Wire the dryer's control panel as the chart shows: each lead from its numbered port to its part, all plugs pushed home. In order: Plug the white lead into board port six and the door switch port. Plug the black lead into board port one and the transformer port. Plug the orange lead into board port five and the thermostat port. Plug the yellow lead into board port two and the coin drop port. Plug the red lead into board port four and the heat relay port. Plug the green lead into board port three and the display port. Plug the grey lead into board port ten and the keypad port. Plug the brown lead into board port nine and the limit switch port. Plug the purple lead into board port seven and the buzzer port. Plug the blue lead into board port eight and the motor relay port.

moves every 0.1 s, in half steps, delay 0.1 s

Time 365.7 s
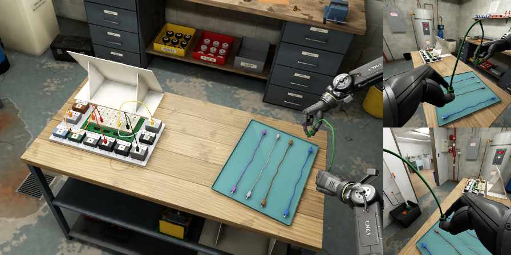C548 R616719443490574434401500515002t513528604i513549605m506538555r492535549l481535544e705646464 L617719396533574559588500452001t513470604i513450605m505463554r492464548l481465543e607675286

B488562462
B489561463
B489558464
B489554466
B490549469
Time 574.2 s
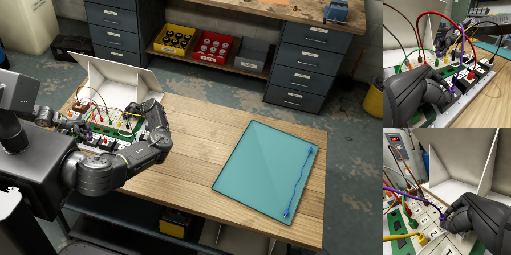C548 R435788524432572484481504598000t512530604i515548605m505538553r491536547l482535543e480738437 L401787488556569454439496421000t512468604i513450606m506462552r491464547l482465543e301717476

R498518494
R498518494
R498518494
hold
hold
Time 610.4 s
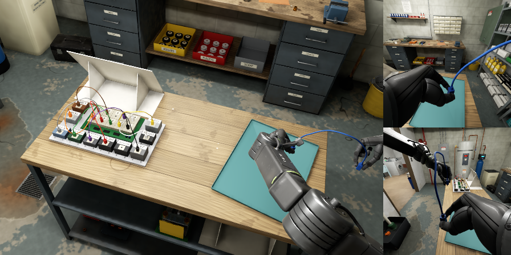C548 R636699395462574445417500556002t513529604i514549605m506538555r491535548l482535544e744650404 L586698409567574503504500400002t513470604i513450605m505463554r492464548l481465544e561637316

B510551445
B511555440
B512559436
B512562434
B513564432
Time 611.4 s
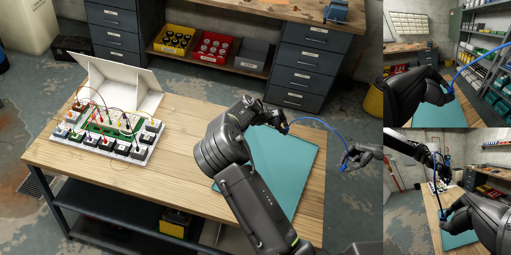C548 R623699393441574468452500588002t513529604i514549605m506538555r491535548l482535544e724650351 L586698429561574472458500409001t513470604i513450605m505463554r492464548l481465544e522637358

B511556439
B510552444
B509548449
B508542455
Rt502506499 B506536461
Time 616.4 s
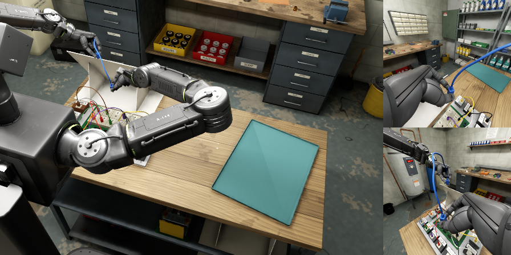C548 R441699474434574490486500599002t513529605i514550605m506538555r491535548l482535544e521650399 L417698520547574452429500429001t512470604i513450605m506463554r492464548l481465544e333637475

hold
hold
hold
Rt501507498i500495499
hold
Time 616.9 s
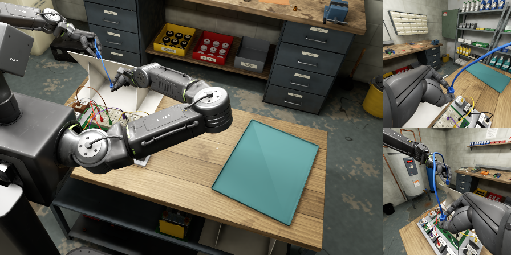C548 R441699473434574491486500599002t513529605i514550605m506538555r491535548l482535544e521650399 L418698520547574452429500429001t512470604i513450605m506463554r492464548l481465544e333637475

hold
hold
hold
R499500496
R499506496e499510504 L499506496e505512503
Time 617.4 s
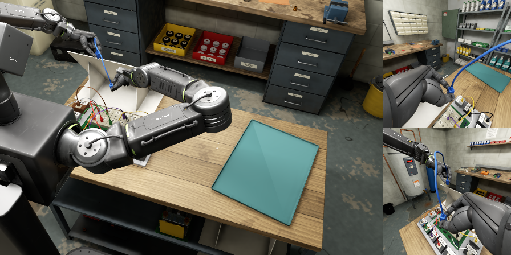C548 R441699474434574490486500599001t513530604i513550606m506538555r491535548l482535544e521650399 L418698520547574452429500429001t512470604i513450605m506463554r492464548l481465544e333637475

R497520497e499522504 L497520499e505524503
R497536499e499538504 L497536499e505540503
R497552499e499552504 L499552498e503554503
R499564498e500558506 L499564498e504564505
R499560498e499558504 L499560496e503562503
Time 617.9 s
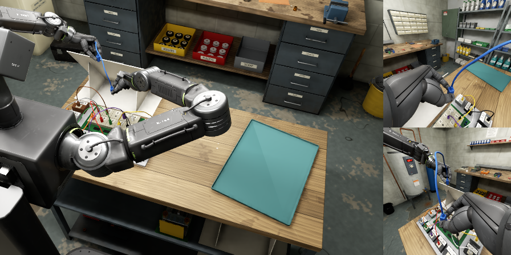C548 R441704474434574490486500599001t513530604i513550606m506538555r491535548l482535544e521655399 L418703520547574452429500429001t512470604i513450605m506463554r492464548l481465544e333642475

R499558496e499558504 L499558496e503562503
R497556497e499558504 L499554496e503560501
R497556497e499558503 L499554496e505560503
R497558497e499560504 L497558499e505562503
R499554498e499558503 L497554499e504558501
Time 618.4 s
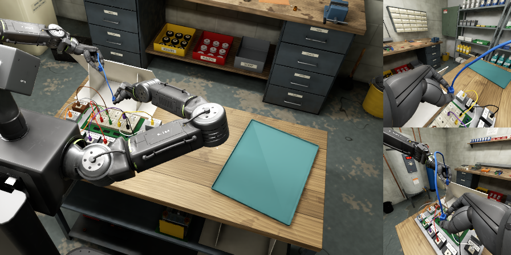C548 R441716474434574490486500599001t513530604i513550606m506538555r491535548l482535544e521666399 L418715520547574452429500429001t512470604i513450605m506463554r492464548l481465544e333654476

R499554498e499558503 L499554498e504560501
R499556498e499560503 L499556498t502495498e504562501
R499560496e499564503 L499560496e503564503
R497558497e499560503 L499556496e503562501
R497548497e500558500 L499548496e504556499
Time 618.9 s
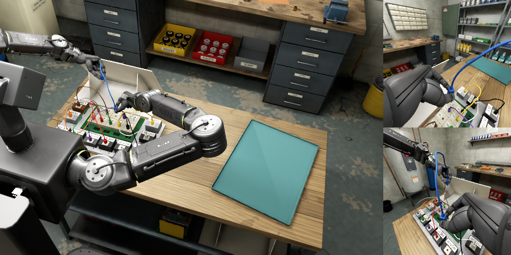C548 R441727474434574490486500599001t513530604i513550606m506538555r491535548l482535544e521678399 L418727520547574452429500429001t513470604i513450605m506463554r492464548l481465544e333665476

R497534497e500546500 L499534498e504544499
hold
hold
hold
R499502498
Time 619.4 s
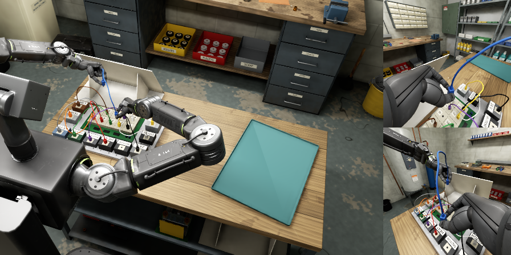C548 R441734474434574491486500599001t513530604i513550606m506538555r491535548l482535544e521685399 L418734520547574452429500429001t513470604i513450605m506463554r492464548l481465544e333673475

hold
hold
hold
R497500497t500508497i501491497 Lt500492498i501508497
R494504495t501510496i502488496m500500499 L499504498t500489497i501510496m500500499
R492508494r500501499l500500499 L501508502r499500499l501500499
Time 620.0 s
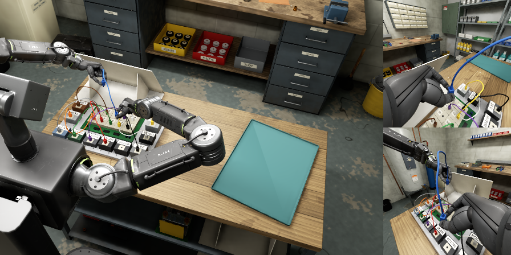C548 R441734474434574490486500599001t513530604i513550606m506538555r491535548l482535544e521686399 L418734520547574452429500429001t513470604i513450605m506463554r492464548l481465544e333673475

R491512492t501512496i502487496m500500498 L501512504i502510497
R493512492i502488496 L502512506m500499499
R493512490 L504512505r500499499l500499500
R493512490 L503512503
R493510490 L503512503
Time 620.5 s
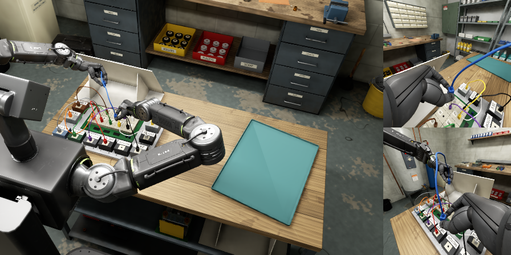C548 R440736473434574491486500599001t513530604i513549606m506538553r491536547l482535543e520686399 L418736521547574452429500429001t512470604i514450605m506462553r491464547l482465543e334675476

R491510492 L503512503
R491512492 L503512503
R491512492 L503512503
R493512492 L503514503
R493512492 L503512503t503490497
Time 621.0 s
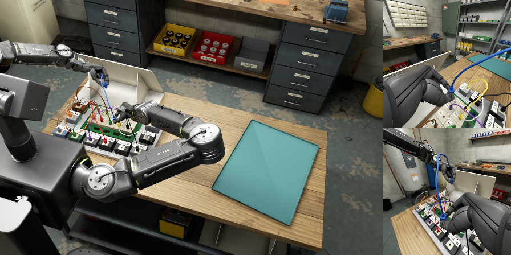C548 R439739471434574491486500599001t513530604i513549606m506538553r491536547l482535543e520686400 L419739522547574452429500429001t512470604i514450605m506462553r491464547l482465543e335677477

R493512492 L503512503
R491512490e500510506 L503512503
R491512490e500512506 L503512503
R491512492e500512506 L503512503
R491512492500502500500e500510506 L503512503
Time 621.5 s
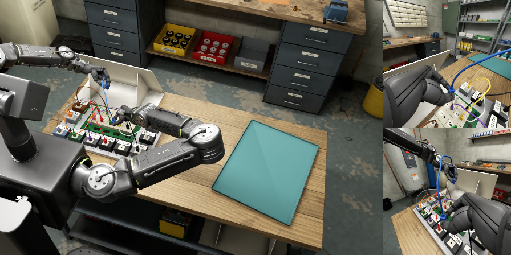C548 R437741470434574490486500599001t513530604i513549606m506538553r491536547l482535543e520687401 L420741523547574452429500429001t513470604i514450605m506462553r491464547l482465543e337679478

R491512492 L503512503
R493512492 L501512504
R493514492 L501514504
R494514494 L501514504
R492514494 L503514503
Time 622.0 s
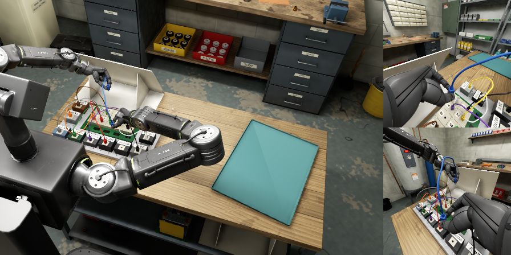C548 R436744469434574491487500599001t513530604i513549606m506538553r491536547l482535543e520689401 L421744524547574452429500430001t513470604i514450605m506462553r491464547l482465543e338681479

R492512494 L503514501
R492512494 L503512501
R492512494 L501512504
R492512494 L501514504
R494512494 L503514503
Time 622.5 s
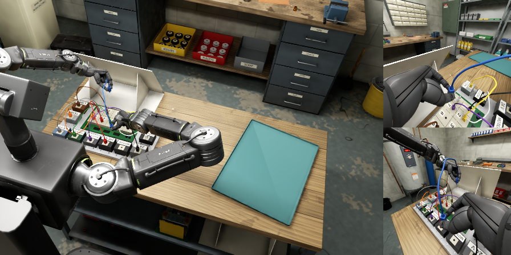C548 R435747469434574491487500599001t513530604i513549606m506538553r491536547l482535543e520691402 L422747525547574452429500429001t513470604i514450605m506462553r491464547l482465543e340684480

R494514494 L503514501
R496514495 L503512501
R497514497 L501514502
R497516497 L500514500
R497516497 L500514500
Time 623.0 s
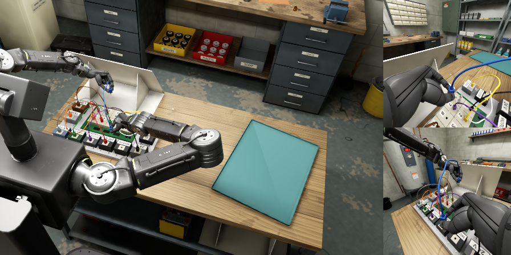C548 R434749468434574491487500599001t513530604i513549606m506538553r491536547l482535543e521694402 L422750526547574452429500429001t513470604i514450605m506462553r491464547l482465543e341686481

R497516497 L501514502
R497516497 L501514502e506524505
R497514497 L501514502e503524503
R497514497 L500512500
R497514497 L500512500
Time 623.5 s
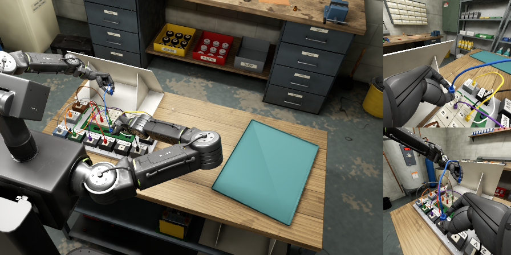C548 R434753468434574491487500599001t513530604i513549606m506538553r491536547l482535543e521696403 L423753527547574452429500429001t513470604i514450605m506462553r491464547l482465543e341689481

R499514496 L500514500
R499514496 L500514500
R499514498 L500514500
R499514498 L500514500
R497514497 L500514500
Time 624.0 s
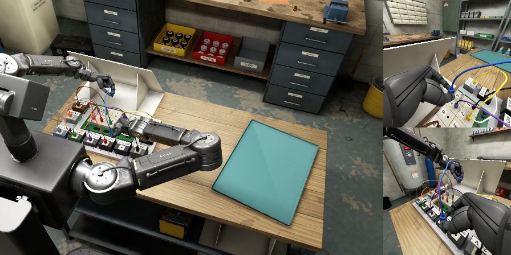C548 R434756468434574491487500599001t513530604i513549606m506538553r491536547l482535543e521699403 L423756528547574452429500429001t513470604i514450605m506462553r491464547l482465543e342692482

R497516497 L500514500
R499514496 L500514500
R499514496 L498514501
R499514496 L498514501
R497514497 L500514500
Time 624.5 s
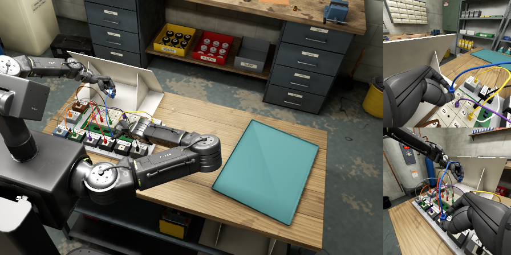C548 R434759468434574491487500599001t513530604i513549606m506538553r491536547l482535543e521701403 L423759528547574452429500429001t513470604i514450605m506462553r491464547l482465543e343695482

R497514499 L500514500
R498514501 L500516500
R500514500 L500516500
R500516500 L500514500
R500516500e495504510 L500514500502500499500
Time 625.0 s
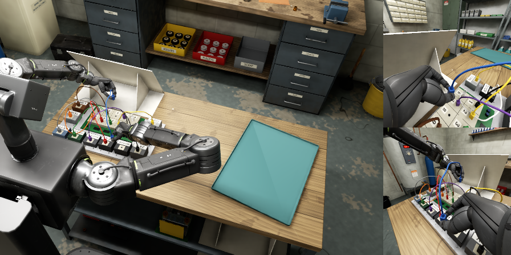C548 R434762468434574491486500599001t513530604i513549606m506538553r491536547l482535543e520703404 L423762529547574452429500430001t513470604i514450605m506462553r491464547l482465543e344697482

R498516501 L500514500
R498514501 L500514500
R498514501 L501514502
R500514500 L500514500
R501514502 L500514500
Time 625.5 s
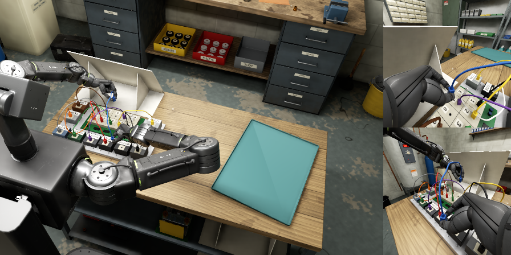C548 R434765468434574491487500599001t513530604i513549606m506538553r491536547l482535543e520705405 L424765530547574453429500430001t513470604i514450605m506462553r491464547l482465543e345700482

R503512503 L499514498
R504512505 L499512498
R504512505 L499514498
R504512505 L499514498
R504512505 L499512498
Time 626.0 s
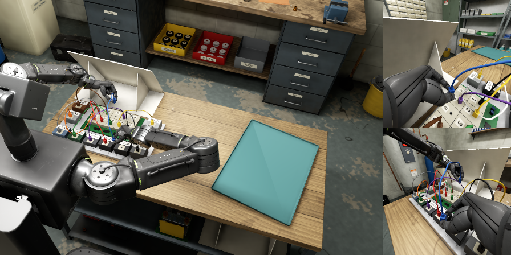C548 R435768469434574491486500599001t513530604i513549606m506538553r491536547l482535543e519706405 L424769530547574453429500430001t513470604i514450605m506462553r491464547l482465543e346703482

R504510505 L499512498
R504510505 L499512496
R504510505 L499514496
R504512505 L499514496
R502510506 L497512497
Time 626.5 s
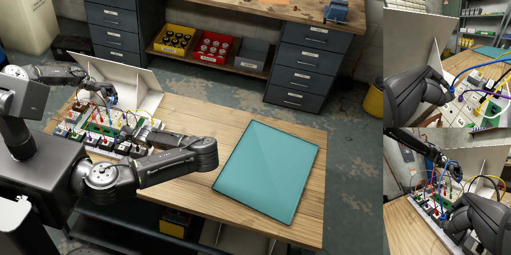C548 R436770471434574491487500599001t513530604i513549606m506538553r491536547l482535543e519706407 L424772530547574453429500430001t513470604i514450605m506462553r491464547l482465543e347705482

R502510506 L497512497
R504510507 L499512496
R504510507 L498514494
R504510507 L498514494
R504510507 L498514494
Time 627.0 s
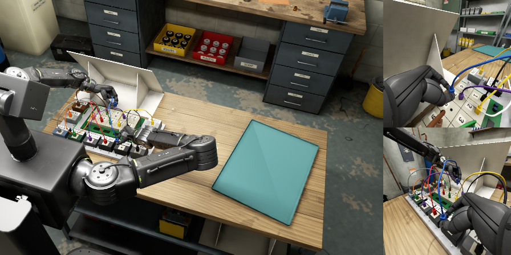C548 R437773472434574491487500599001t513530604i513549606m506538553r491536547l482535543e518706408 L424774530547574453429500430001t513470604i514450605m506462553r491464547l482465543e348707482

R504510507 L498514494
R504510507 L498514494
R504510507 L498514494
R502510506 L498514494
R501512504 L498512494t500488496i501511496
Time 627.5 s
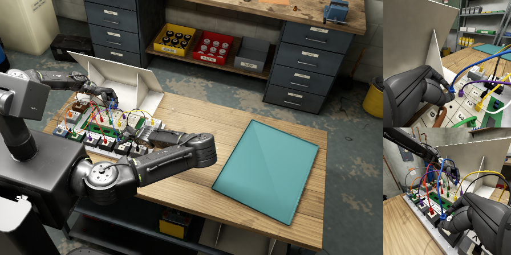C548 R438775474434574491486500599001t513530604i513549606m506538553r491536547l482535543e517706410 L424778529547574453429500430001t513470604i514450605m506462553r491464547l482465543e348709482

R499512504 L498512494
R499512504 L498512494
R499512504 L496512495
R499512504 L496514495
R501512504 L496512495
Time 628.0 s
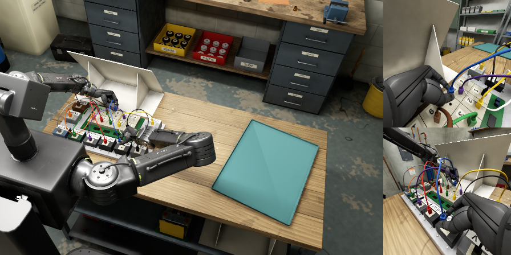C548 R439777476434574491486500599001t513530604i513549606m506538553r491536547l482535543e516707412 L423780529547574453429500430001t512470604i513450605m506462553r491464547l482465543e348712481

R501512504 L498512494
hold
R498504501 L499504496
hold
L497500497
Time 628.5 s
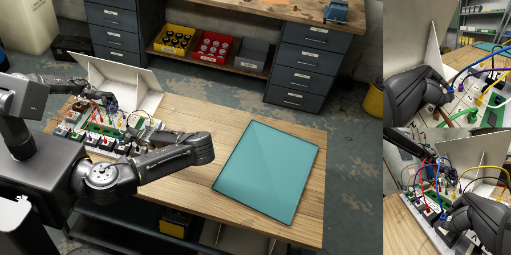C548 R439779477434574491487500599001t513530604i513549606m506538553r491536547l482535543e515707413 L423783528547574453429500430001t512470604i513450605m506462553r491464547l482465543e349713481

hold
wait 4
L499500496497500499500
L499502496496500499500
L499506496493502498500
L497508497491500497500
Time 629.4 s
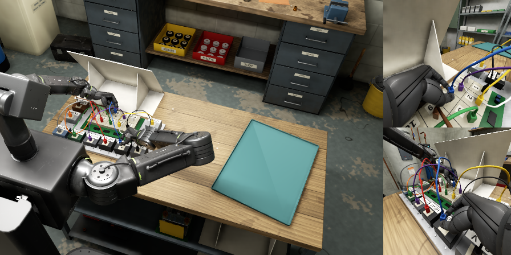C548 R439779477434574491487500599001t513530604i513549606m506538553r491536547l482535543e515707413 L423783528548573452429500430001t512470604i513450605m506462553r491464547l482465543e349714481

L497510497488500495500
L497510497488500495500
L498508494491500497500
L499504496493500498500
L499504496
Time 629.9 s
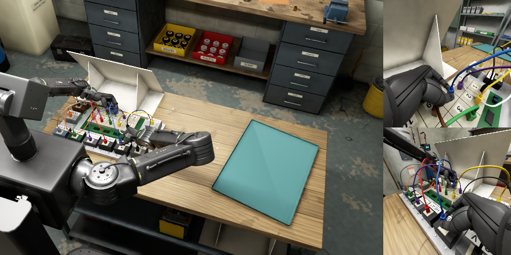C548 R439779477434574491487500599001t513530604i513549606m506538553r491536547l482535543e515707413 L423785528549569446429496430001t512470604i513450605m506462553r491464547l482465543e352718480

L499504496497500499500
L499506496
L499506496
L499506498
L499506496t502488496i502512496
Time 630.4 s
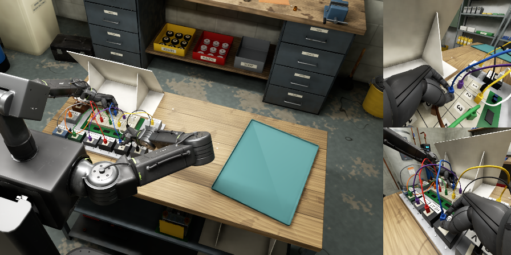C548 R439779477434574491487500599001t513530604i513549606m506538553r491536547l482535543e515707413 L423786528549568445429495430001t512470604i513450605m506462553r491464547l482465543e353720480

L499508496t502485494i502515494
L499508496t502482493i503517493
L499498496t503480491i504520491
Lt503479491i504521491
hold
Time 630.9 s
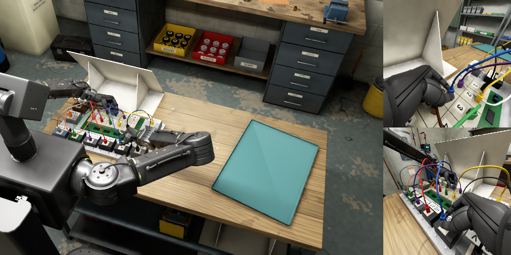C548 R439779477434574491487500599001t513530604i513549606m506538553r491536547l482535543e515707413 L423787528549568445429495430000t512469604i513450605m506462553r491464547l482465543e354721479

hold
Lt503478491i504521490
hold
Lt503481492i504519492
Lt502488496i502512496
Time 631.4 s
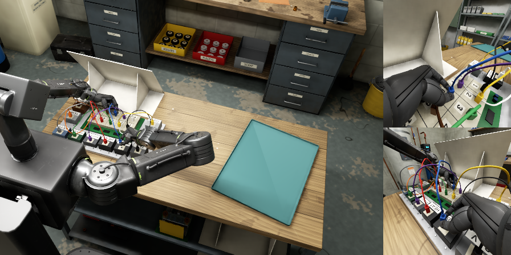C548 R439779477434574491487500599001t513530604i513549606m506538553r491536547l482535543e515707413 L423787528549568445429495430000t512469604i513451605m506462553r491464547l482465543e354720479

L497500497t502489496i502511496
L497502497
L496504495
L498506494t502486495i502514495
L498508494t502484494i503516494
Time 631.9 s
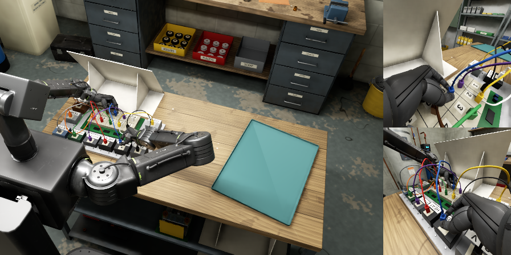C548 R439779477434574491487500599001t513530604i513549606m506538553r491536547l482535543e515707413 L423787528549568445429495430001t512469604i513450605m506462553r491464547l482465543e354721479

L496508495t502482493i503518493
L496510495t502480492i503520491
L496510495t503478491i504522490
L498510494t503477490i504523489
L498510494
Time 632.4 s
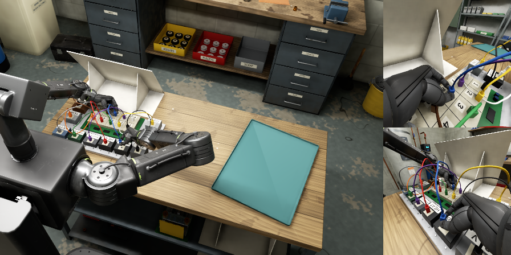C548 R439779477434574491487500599001t513530604i513549606m506538553r491536547l482535543e515707413 L423788528550568445429496430000t513469604i514451605m506462553r491464547l482465543e354722479

L498512494
L498514492
L498514492
L498516492
hold
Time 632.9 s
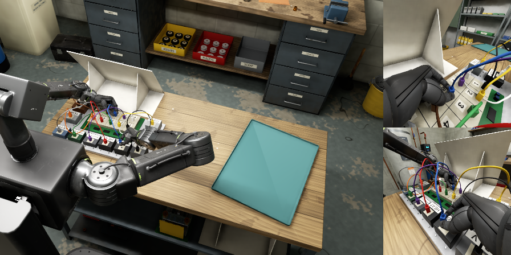C548 R439779477434574491487500599001t513530604i513549606m506538553r491536547l482535543e515707413 L422789528550568446429496430000t513469604i514451605m506462553r491464547l482465543e355723479

hold
hold
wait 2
L498504492
L498500492
L498498492
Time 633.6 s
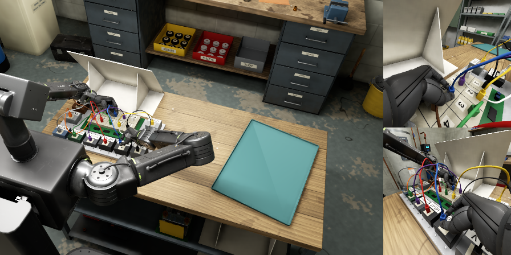C548 R439779477434574491487500599001t513530604i513549606m506538553r491536547l482535543e515707413 L422789528550568446429496430000t513469604i514451605m506462553r491464547l482465543e355723479

L498494494
L498492494
L498490494
hold
L496492495
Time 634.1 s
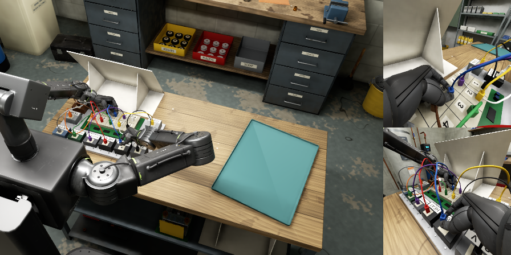C548 R439779477434574491487500599001t513530604i513549606m506538553r491536547l482535543e515707413 L423788527549568445429495430000t511469604i514450605m506462553r491464547l482465543e353721479

hold
hold
hold
hold
hold
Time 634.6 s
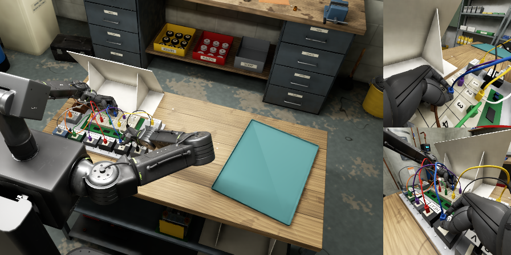C548 R439779477434574491487500599001t513530604i513549606m506538553r491536547l482535543e515707413 L423788527549568445429495430000t510468604i514450605m506462553r491464547l482465543e353721479

R497500497501500502500
R499504496500500506500
R498508494502500512500
R500510494500500515500
R500512494500500513500
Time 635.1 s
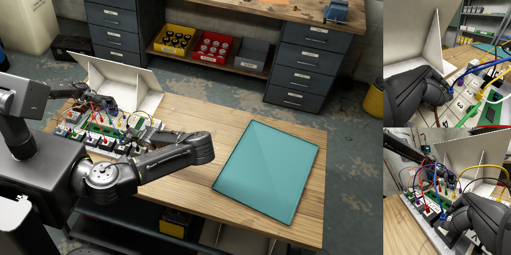C548 R439780477432572491487500599001t513530604i513549606m506538553r491536547l482535543e515707413 L423788527549568445429495430000t510468604i514450605m506462553r491464547l482465543e353721479

R498510494
R497508497
R496508495
R497508497
R497508497
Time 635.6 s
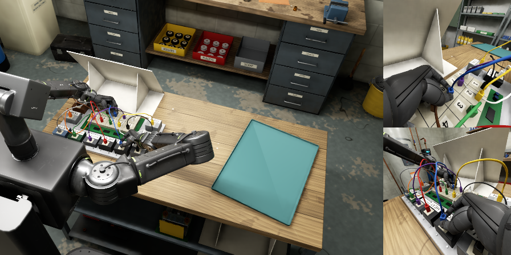C548 R439782477428568491487499599001t513530604i513549606m506538553r491536547l482535543e515708414 L423788527549568445429495430000t510468604i514450605m506462553r491464547l482465543e353721479

R497506497
R497506497
R497506497t502514495i503485494
Rt502517494i503482493
R497496497t502519492i503480491 L499496496
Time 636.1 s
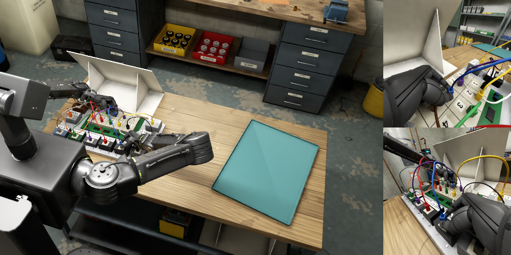C548 R439783477428568491487499599001t513530604i514549605m506538553r491536547l482535543e514709414 L423788527549568445429495430000t510468604i514450605m506462553r491464547l482465543e353721479

R497496497
hold
hold
hold
hold
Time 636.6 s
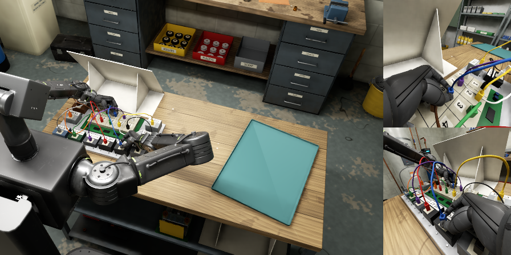C548 R439783476428569491487499599000t512531604i515549606m506538553r491536547l482535543e514709414 L423788527549568445429495430000t510468604i514450605m506462553r491464547l482465543e353721479

Rt502510497i500488496r500500499l500501499
R497500497t503510497
R499504496
R499506496
R499506496t502512496i502487495l500500501
